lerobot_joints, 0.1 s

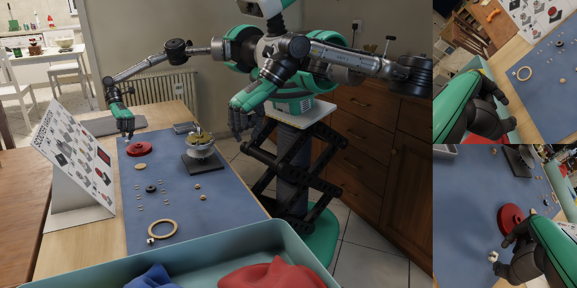R joints 103 54 -110 58 141 -76 -118, 577 -348 48, 19 5 -98, -27 96 0, 14, tips 15 27 124, 15 67 126, 6 43 74, -10 40 66, -21 39 60. L joints 125 89 -94 113 95 -71 6, 490 355 259, 0 0 -100, -94 34 0, 11, tips 15 -28 124, 15 -65 126, 6 -44 74, -10 -41 66, -22 -39 59. Torso joints 177. Base. Camera 913 922 572, -47 -78 -43, -84 54 -6
{"right_j1.pos": 102.7, "right_j2.pos": 53.8, "right_j3.pos": -110.2, "right_j4.pos": 58.2, "right_j5.pos": 140.9, "right_j6.pos": -76.1, "right_j7.pos": -117.7, "right_grip.pos": 14, "right_thumb_x.pos": 15.2, "right_thumb_y.pos": 26.5, "right_thumb_z.pos": 124.2, "right_index_x.pos": 15.0, "right_index_y.pos": 67.0, "right_index_z.pos": 125.5, "right_middle_x.pos": 5.8, "right_middle_y.pos": 43.4, "right_middle_z.pos": 73.9, "right_ring_x.pos": -10.0, "right_ring_y.pos": 40.1, "right_ring_z.pos": 66.2, "right_little_x.pos": -21.4, "right_little_y.pos": 39.0, "right_little_z.pos": 59.8, "left_j1.pos": 125.2, "left_j2.pos": 88.9, "left_j3.pos": -93.6, "left_j4.pos": 113.0, "left_j5.pos": 95.0, "left_j6.pos": -70.8, "left_j7.pos": 5.6, "left_grip.pos": 12, "left_thumb_x.pos": 15.3, "left_thumb_y.pos": -27.8, "left_thumb_z.pos": 124.5, "left_index_x.pos": 14.9, "left_index_y.pos": -65.0, "left_index_z.pos": 125.6, "left_middle_x.pos": 6.2, "left_middle_y.pos": -43.5, "left_middle_z.pos": 73.6, "left_ring_x.pos": -10.0, "left_ring_y.pos": -40.5, "left_ring_z.pos": 65.5, "left_little_x.pos": -21.6, "left_little_y.pos": -39.0, "left_little_z.pos": 59.2, "t1.pos": 177.3, "forward.pos": 0.0, "left.pos": 0.0, "turn_left.pos": 0.0}

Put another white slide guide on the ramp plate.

{"right_j1.pos": 102.3, "right_j2.pos": 53.7, "right_j3.pos": -110.1, "right_j4.pos": 58.0, "right_j5.pos": 140.9, "right_j6.pos": -75.8, "right_j7.pos": -118.0, "right_grip.pos": 14, "right_thumb_x.pos": 15.0, "right_thumb_y.pos": 26.8, "right_thumb_z.pos": 124.5, "right_index_x.pos": 15.1, "right_index_y.pos": 67.4, "right_index_z.pos": 124.7, "right_middle_x.pos": 5.7, "right_middle_y.pos": 43.4, "right_middle_z.pos": 74.0, "right_ring_x.pos": -10.1, "right_ring_y.pos": 39.9, "right_ring_z.pos": 65.5, "right_little_x.pos": -20.8, "right_little_y.pos": 39.0, "right_little_z.pos": 60.0, "left_j1.pos": 125.2, "left_j2.pos": 88.9, "left_j3.pos": -93.6, "left_j4.pos": 113.1, "left_j5.pos": 94.9, "left_j6.pos": -70.8, "left_j7.pos": 5.7, "left_grip.pos": 12, "left_thumb_x.pos": 15.2, "left_thumb_y.pos": -28.0, "left_thumb_z.pos": 124.4, "left_index_x.pos": 15.3, "left_index_y.pos": -64.8, "left_index_z.pos": 125.6, "left_middle_x.pos": 6.3, "left_middle_y.pos": -43.5, "left_middle_z.pos": 73.7, "left_ring_x.pos": -10.0, "left_ring_y.pos": -40.6, "left_ring_z.pos": 65.3, "left_little_x.pos": -21.4, "left_little_y.pos": -38.9, "left_little_z.pos": 59.2, "t1.pos": 177.4, "forward.pos": 0.1, "left.pos": 0.0, "turn_left.pos": 0.0}
